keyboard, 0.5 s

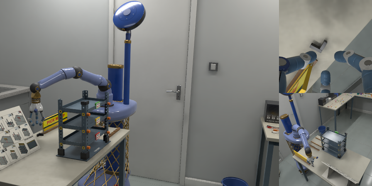R -697 642 1982, 0 100 0, -98 0 22, 36, tips 0 -26 146, 22 13 147, -22 13 147. Base. Camera 738, 1 20 98, 100 -3 0

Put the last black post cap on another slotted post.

> f37
